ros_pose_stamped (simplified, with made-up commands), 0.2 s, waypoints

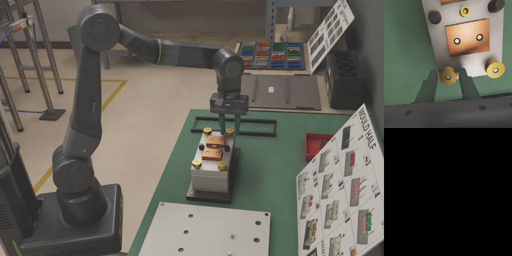R 556 33 95, 0 0 -100, -91 41 0, 35. Camera 349 -964 742, 7 85 -53, 99 -13 -7
pose: {position: {x: 0.5561, y: 0.0333, z: 0.0953}, orientation: {x: -0.543, y: 0.839, z: 0.001, w: 0.003}}
gripper: {position: 0.0345}

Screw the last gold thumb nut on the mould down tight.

pose: {position: {x: 0.5557, y: 0.0333, z: 0.0946}, orientation: {x: -0.740, y: 0.673, z: -0.002, w: 0.002}}
